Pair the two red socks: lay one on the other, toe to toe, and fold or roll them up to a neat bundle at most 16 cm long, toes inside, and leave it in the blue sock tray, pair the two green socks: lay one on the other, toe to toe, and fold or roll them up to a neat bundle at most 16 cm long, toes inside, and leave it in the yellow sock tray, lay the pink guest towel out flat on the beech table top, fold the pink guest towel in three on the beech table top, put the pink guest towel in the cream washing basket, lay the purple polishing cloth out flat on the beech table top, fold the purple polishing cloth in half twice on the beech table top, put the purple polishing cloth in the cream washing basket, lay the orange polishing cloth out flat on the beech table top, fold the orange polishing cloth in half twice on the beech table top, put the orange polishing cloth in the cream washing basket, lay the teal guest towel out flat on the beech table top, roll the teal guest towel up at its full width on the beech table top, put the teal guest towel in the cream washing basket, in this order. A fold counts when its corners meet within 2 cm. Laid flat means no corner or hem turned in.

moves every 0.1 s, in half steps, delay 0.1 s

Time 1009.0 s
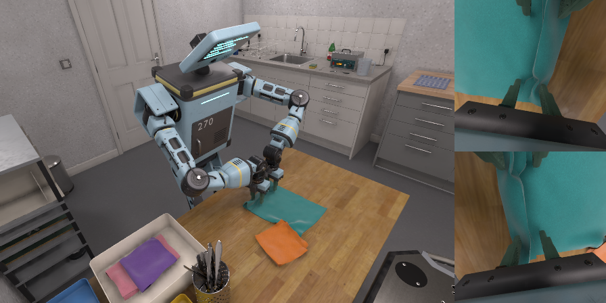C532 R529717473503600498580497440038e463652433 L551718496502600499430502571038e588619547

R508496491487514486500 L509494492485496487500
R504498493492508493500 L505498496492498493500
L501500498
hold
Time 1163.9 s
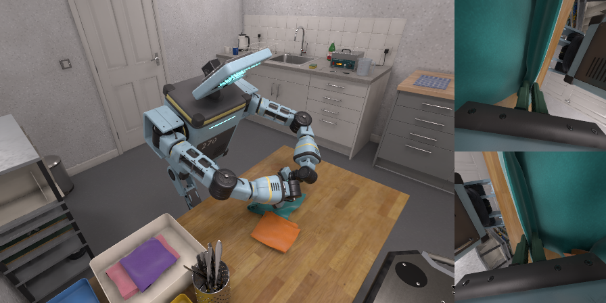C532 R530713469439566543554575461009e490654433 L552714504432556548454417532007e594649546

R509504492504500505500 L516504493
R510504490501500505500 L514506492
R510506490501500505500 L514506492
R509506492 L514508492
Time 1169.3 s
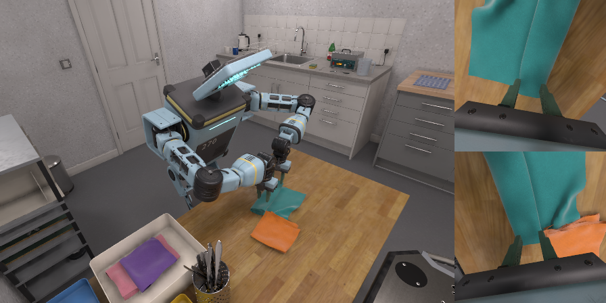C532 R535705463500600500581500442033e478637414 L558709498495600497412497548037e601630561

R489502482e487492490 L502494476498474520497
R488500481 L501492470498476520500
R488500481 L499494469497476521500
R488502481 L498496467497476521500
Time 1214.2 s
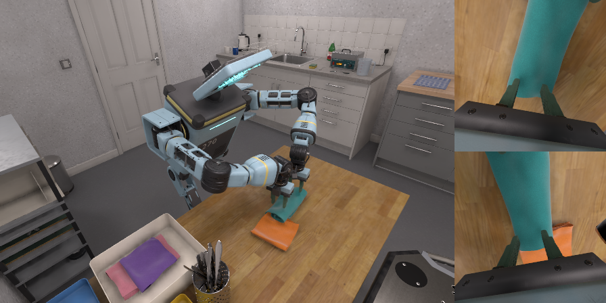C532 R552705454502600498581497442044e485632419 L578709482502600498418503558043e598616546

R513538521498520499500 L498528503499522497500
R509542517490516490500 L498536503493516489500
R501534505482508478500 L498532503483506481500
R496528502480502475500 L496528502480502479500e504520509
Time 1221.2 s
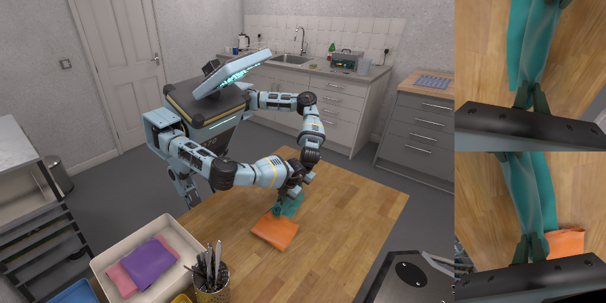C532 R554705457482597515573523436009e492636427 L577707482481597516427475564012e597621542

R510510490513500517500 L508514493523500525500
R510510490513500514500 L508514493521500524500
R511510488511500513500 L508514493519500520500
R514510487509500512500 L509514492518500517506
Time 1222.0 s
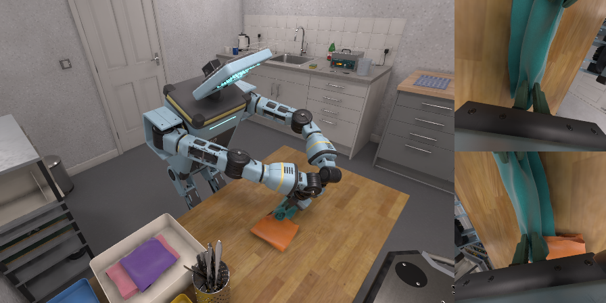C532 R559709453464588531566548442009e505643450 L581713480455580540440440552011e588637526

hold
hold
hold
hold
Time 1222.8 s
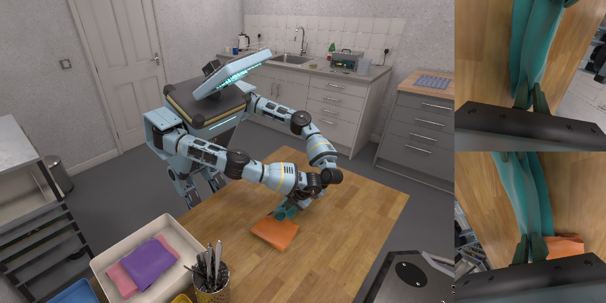C532 R559709452466590529567544441009e504642449 L581713479453578541441437551011e587638524

R503512495494500494500 L506512494506502506500
R505510496494500494500 L505512496504502505500
R505510496 L504510498502500501500
L501506498
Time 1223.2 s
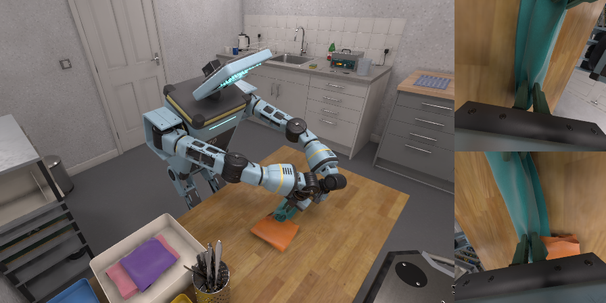C532 R560711452470592525569539439009e502642443 L583715478449574545445433549011e580644517

R501504498498500499500
hold
L500502500
hold
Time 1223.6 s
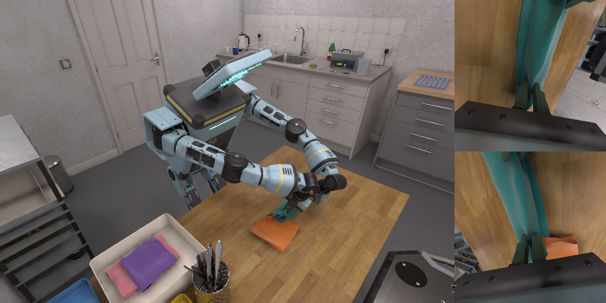C532 R560712451471592525569538439009e502643444 L583716478450574544444433549011e580644517

R500500500500500500504 L502502501500500500514
R501502498498500496500 L503504499496500495503
R504502498494500494505 L504504498491500488500
R505502496492500491500 L505502496485500482500
R505500496492500491505 L505500496481500480508
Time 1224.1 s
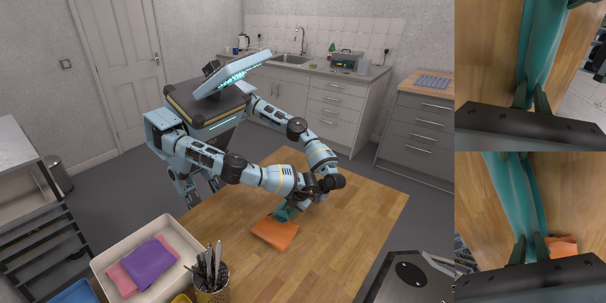C532 R560712451473593523570536438018e501642441 L583716477453577542442437551016e582643519

R506500494490500490500 L507500495479500476500e536456542
R507500495490500490505 L508500493479500476506
R506500494491500488500 L506500494477500475500
R503502495493500489505 L505500496479500476504
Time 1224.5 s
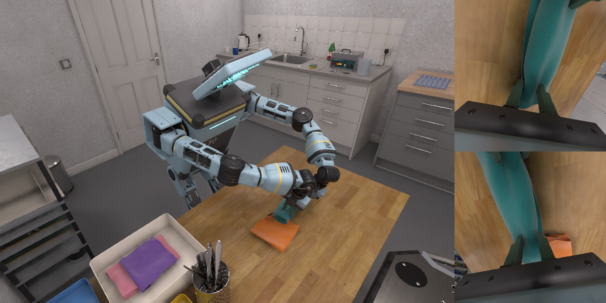C532 R562712450480597516572526436028e498640437 L585716476466589530433455559029e590634528

R505500496492500491500 L506496494479500476500
R504500498492500491500 L506498494481500480500
L504500498488500489500e508480514
R501500498
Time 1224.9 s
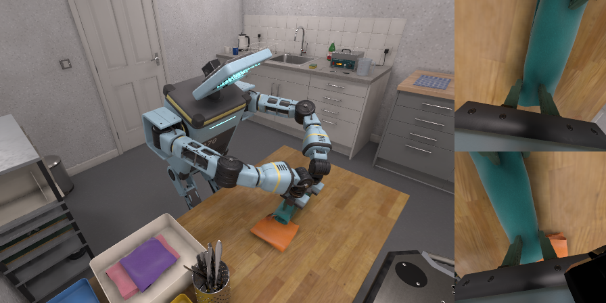C532 R562712449488599510574516435033e496639432 L586716475482597516427476564033e594628535

R501500498500500500500
L500500500
R500500500
hold
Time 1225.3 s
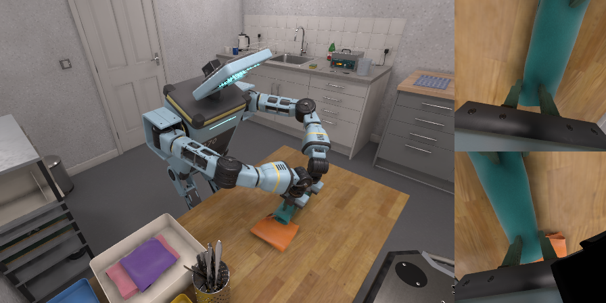C532 R562712449489599510574515434033e495639432 L586716475484598514426479564033e594627535

hold
R503494499496500495503 L501494498495500493503
R503486499492500491507 L501488498491500488508
R500478496490500490500 L500478500487500486500
R492474493490500490504 L496474502486500488508
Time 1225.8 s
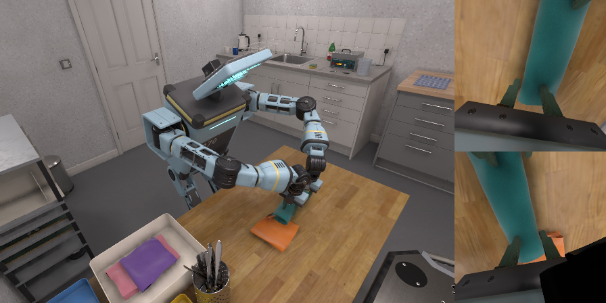C532 R563710448493600506574509434040e494637430 L586714475490599510425486565041e595624537

R478472485492500491500 L491468504486500488500
R461474475495500493504 L484468504489500487510
R440476461498500496500e444470440 L479472504493500492500
R432482454 L478478506
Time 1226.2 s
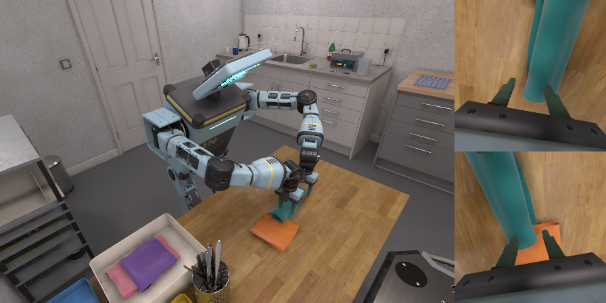C532 R558705446499600500575501434048e488632422 L584709475498600502425498566059e597618542

R456490468 L488488505
R484496488 Le498490496
hold
L500500500
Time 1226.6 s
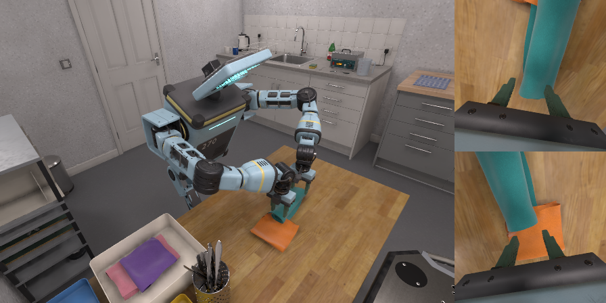C532 R549703439500600500575500434048e479629414 L581706476500600500425499566059e597615543

hold
hold
L482512508499498497496
L460526516498496496500
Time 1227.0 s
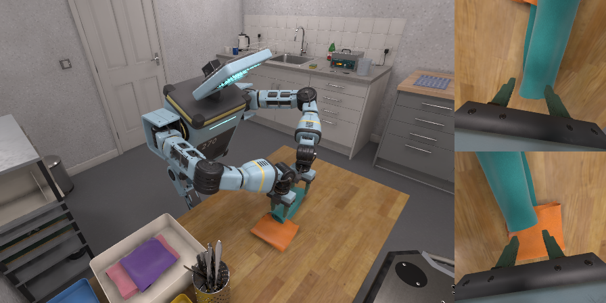C532 R549703439499600500575501434048e479629414 L581706476500600500425500566059e597615543

L452532523498496496496
L457532522496496495500
L472534516489498487496e502520501
L489534507482498478500e503530506
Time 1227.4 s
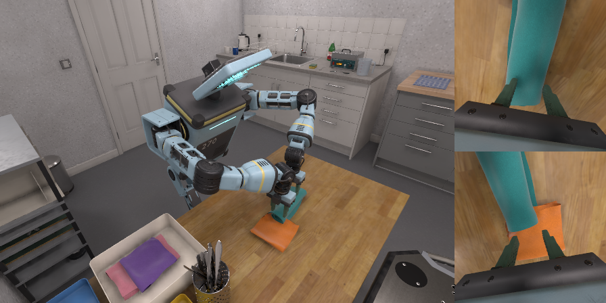C532 R549703439499600500575501434048e479629414 L572713481504600497423505563048e597617542

L496530502482500478500
L498524499483500481496
R500502500 L500518500487500486500
L500510500492500493496
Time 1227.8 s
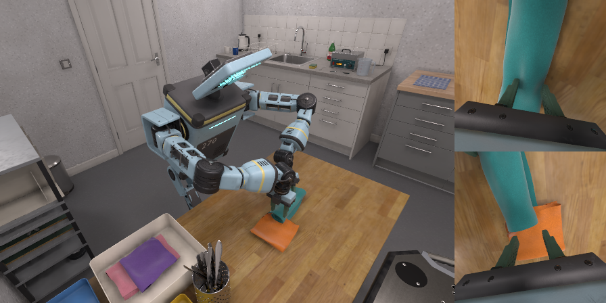C532 R549703439499600500575501434048e479628414 L571718481518597486425523562045e597622542

L501508503
L501506503500500500500
hold
hold
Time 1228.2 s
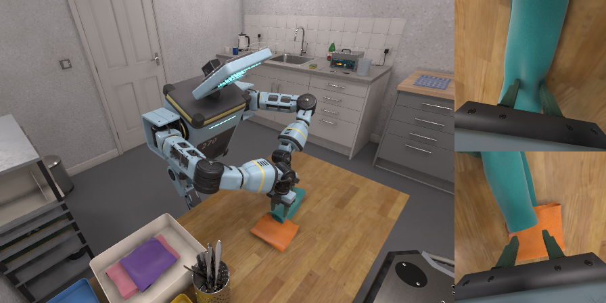C532 R549703439499600500575501434048e479628414 L571719481521596482425528560041e597623543

L501506503501500498496
L502506501
L503506499499500497496
L504506498496500495500
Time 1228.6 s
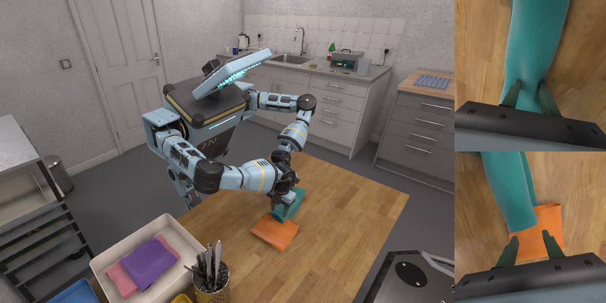C532 R549703439499600500575501434048e479628414 L572719480523595481426530560034e597624542

L503506499496500495496
L504506500498500496500
L506506501499500497496
L507504500499500497500
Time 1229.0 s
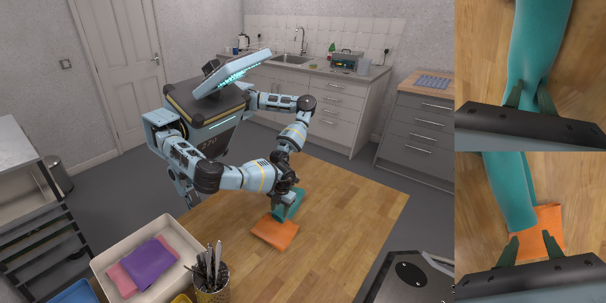C532 R549703439499600500575501434048e479628414 L572719480527594477427535559030e597625542

L505504499499500497496
L505504499
L503504502503500499496
L503504502
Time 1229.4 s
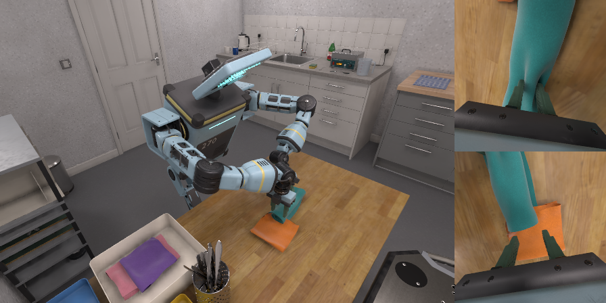C532 R549703439499600500575501434048e479628414 L573718479529593476428538559022e597625542

L503506502502500501496
hold
L501506503502500501496
hold
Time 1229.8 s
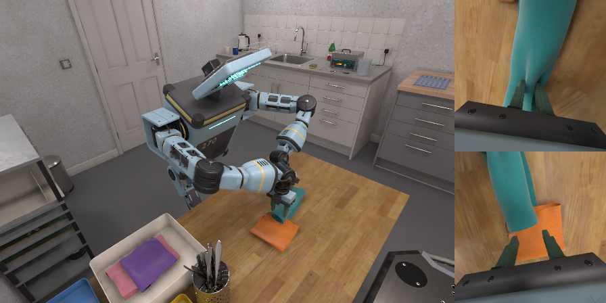C532 R549703439499600500575501434048e479628414 L573718479529592476428538558019e597625542

hold
hold
L502506501503500502496
hold
hold
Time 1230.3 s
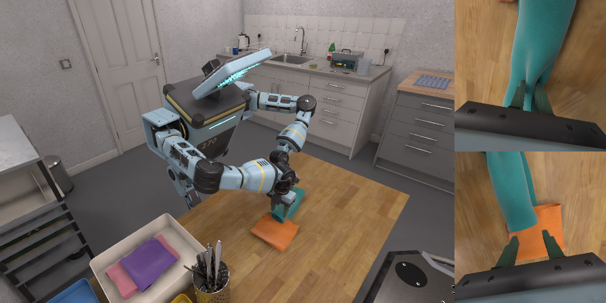C532 R549703439499600500575501434048e479628414 L573718479529593476428538559019e597625542

hold
L502496504508500507500
L502484504511500513500
L503478502515500518506
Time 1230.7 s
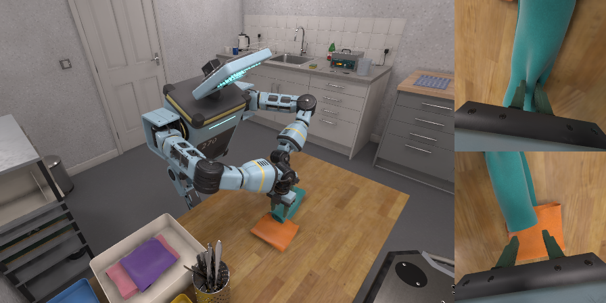C532 R549703439499600500575501434048e479628414 L573717479526594479427534560018e597624542

L503474499518500522500e498468499
L504472498523500525506
L503474495523500527500
L501480494520500525500
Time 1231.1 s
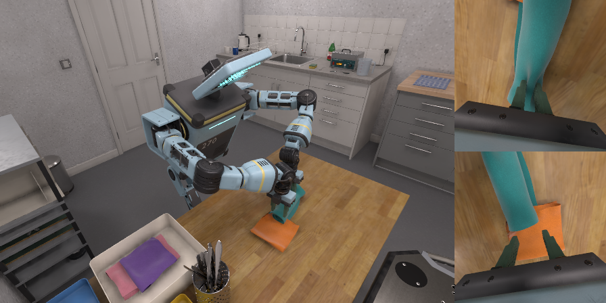C532 R549703439499600500575501434048e479628414 L574712479511599492423513563017e597618543

L500486496514500520500
L501490498513500517500
L504492498513500517500
L504494498513500517500
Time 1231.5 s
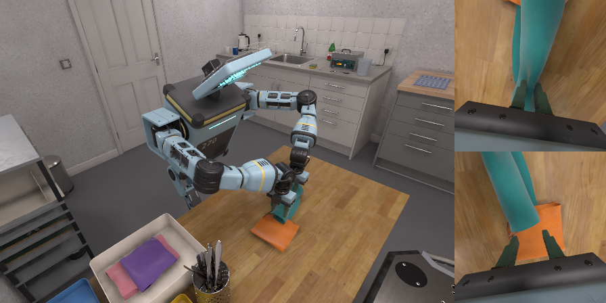C532 R549703439499600500575501434048e479628414 L574709478496600504423494563017e597618542

L504496498513500517500
L504498498514500515500
L504498498513500514500
L501498498508500509506
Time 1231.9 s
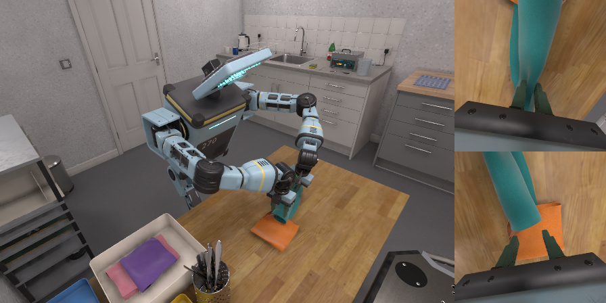C532 R549703439499600500575501434048e479628414 L575708478484598513424479562017e596621539

hold
hold
hold
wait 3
L505502499509500512500
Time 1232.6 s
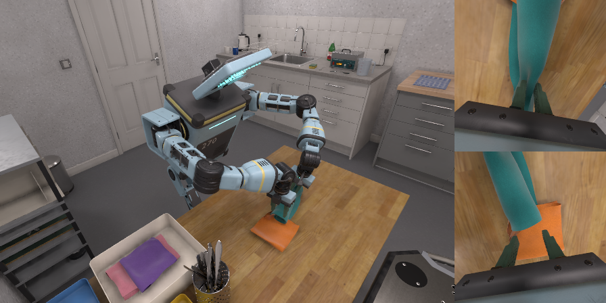C532 R549703439499600500575501434048e479628414 L575708478481597516425475561016e595622538

L510506494521500524500
L511510493525500528500e479538453
L510510490524500530500
L510510490523500527500
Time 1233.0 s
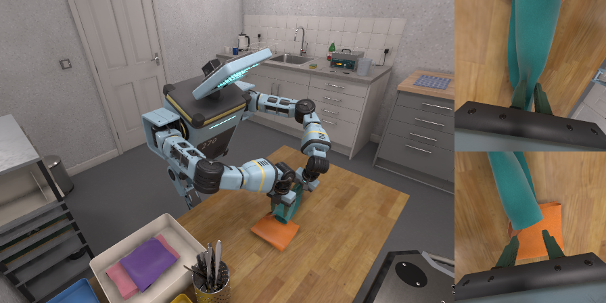C532 R549703439499600500575501434048e479629414 L577709477468591527429458557016e593628532

L510512490520500525500
L513518489517500519500
L513518489513500514500
L509516492508500509500
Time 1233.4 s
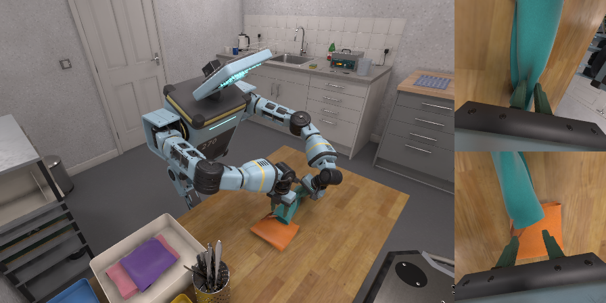C532 R549703439499600500575501434048e479629414 L579712475452578540439438549016e584639520

L507516495506500506500
hold
L501504498
hold
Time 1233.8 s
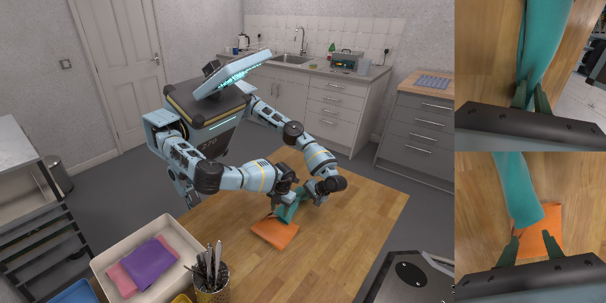C532 R549703439499600500575501434048e479629414 L580714473448574543443432546016e576646513

hold
hold
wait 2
L503504499496500495514
L503508499492500491508
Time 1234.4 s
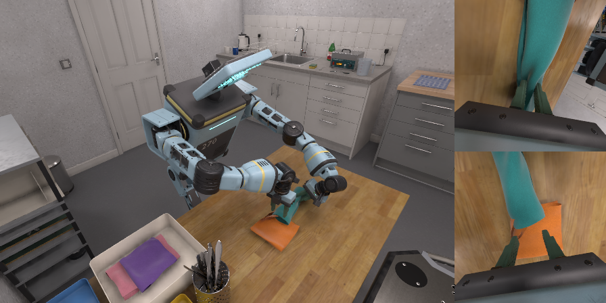C532 R549703439499600500575501434048e479629414 L580715473448574543443432546016e575646513

L503508499486500485500
L503506499483500481500e547458543
L504504498481500477505
R498500499 L504504498480500475510
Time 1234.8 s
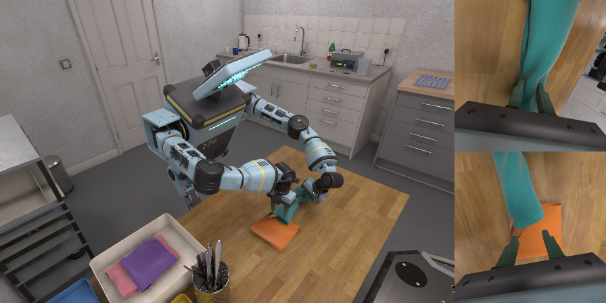C532 R549703439499600500575501434048e479629414 L581716473456582536436443552025e584639520

R493500496 L504502498480500475500
R487500490 L506500497478500474505
R479500484 L507498495478500474500
R476502482500498500500 L506496494479500476504e517462526
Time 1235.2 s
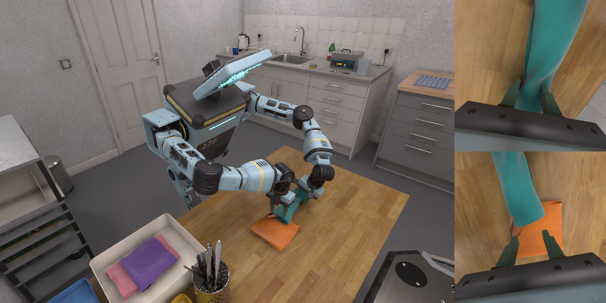C532 R547703438499600500575501434048e478629413 L582716472473594523427465559040e591631529

R473502480 L505492496483500481500
R469502478500500500504 L505486496486500485506
R470500476500500500500e471490483 L504478498487500486500
R471502479500498500497 L500474500487500486508
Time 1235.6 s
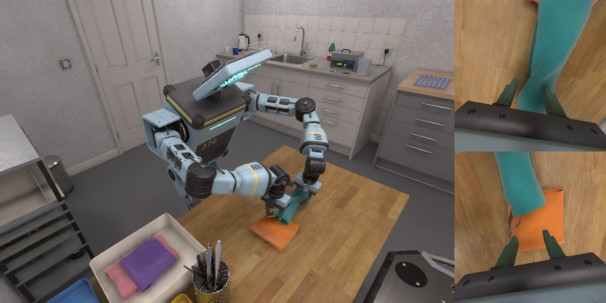C532 R542703434500600500575500434052e472628409 L583714471488599510424484563050e594624534

R473502480 L496470502487500486500
R472502481 L492470507489500487508
R477500484 L488472509
R482500487 L487478511499500497500
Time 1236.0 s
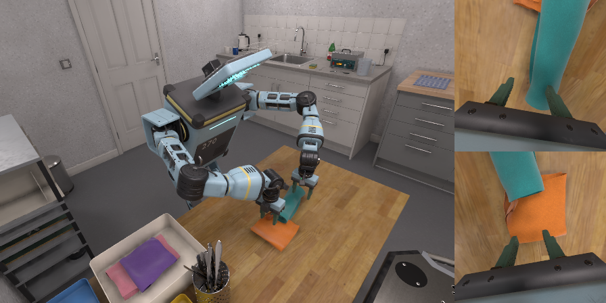C532 R536704430500600500576500435049e466627405 L583709471497600502423497563065e595617538

R491500492 L492488507
hold
R500500500
hold
L500502504500498500519
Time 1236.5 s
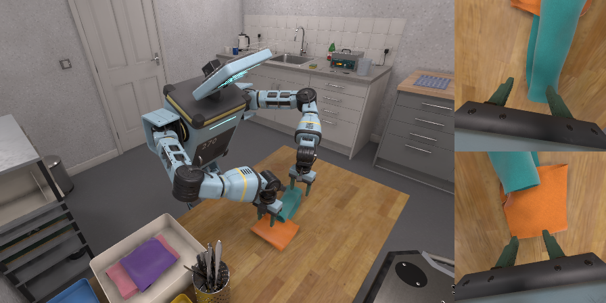C532 R533703428500600500576500435049e463627404 L581705473500600501423499563066e596615540

L494508527500492500500
L488516549500486500529
L487524562500490500500e512494539
L492528562500496500510e514508543
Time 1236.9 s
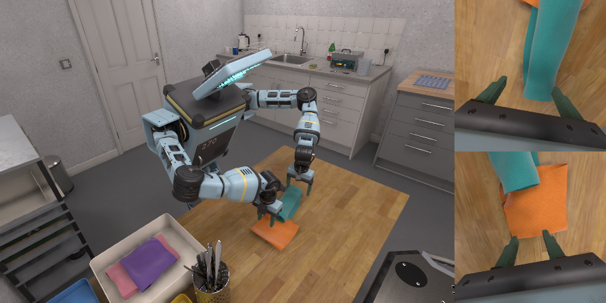C532 R533703427500600500576500435049e463627404 L579707478500600501419499559099e597615543

L493534552
L491542539e511538529
L495538520e505542519
L497540510
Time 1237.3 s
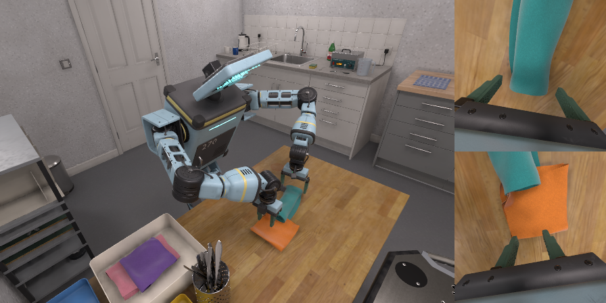C532 R533703428500600500576500435049e463628404 L578714489500600500418500558109e600619551

L499526502
hold
hold
hold
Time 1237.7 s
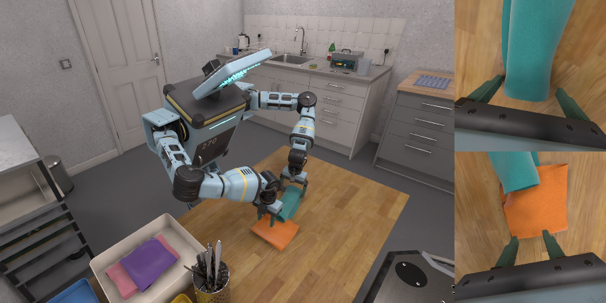C532 R533704427500600500576501435049e463627404 L577720491500600501418499558109e600624551

L505508496
L510516490500500500496
L516514488
L519506488500500500496
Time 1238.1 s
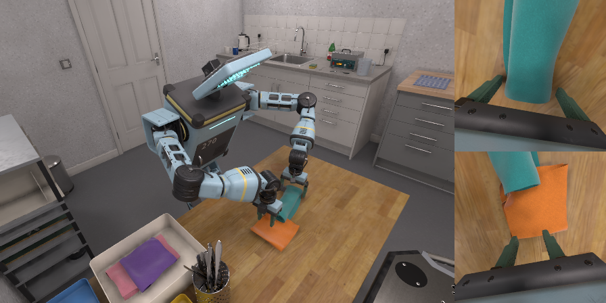C532 R533703428500600500576500435049e463627404 L578721490500600501418499558105e599625551

L517502487
L515500486500500500496
L515500490
L513500494500500500496
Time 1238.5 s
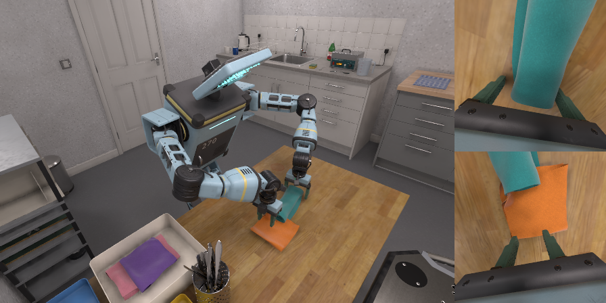C532 R533703428500600500576500435049e463627404 L582722487499600501418499558097e599626549

L509500496
L506500497500500500496
hold
L500500500500500500496
